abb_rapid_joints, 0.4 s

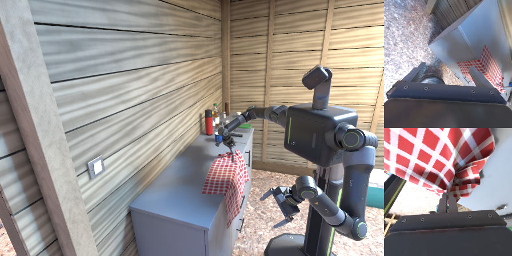R joints -24 77 100 76 -94 2, 210 -575 52, -42 -1 -91, 4 -100 -1, 3. L joints 21 20 121 51 -106 33, 496 176 160, 33 -49 -81, -9 -86 49, 110. Torso joints 771. Camera 1047 769 830, -33 -88 -34, -93 37 -6
T_ROB_R: MoveAbsJ [-24.2,77.2,100.4,75.9,-94.0,2.1], vmax, fine, tool0;
T_ROB_R: g_MoveTo 3.2;
T_ROB_L: MoveAbsJ [21.1,20.0,120.9,51.0,-106.1,33.3], vmax, fine, tool0;
T_ROB_L: g_MoveTo 110.0;
Set_torso [770.8];

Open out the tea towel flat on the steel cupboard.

T_ROB_R: MoveAbsJ [-24.2,77.2,100.4,75.8,-94.0,2.0], vmax, fine, tool0;
T_ROB_R: g_MoveTo 5.8;
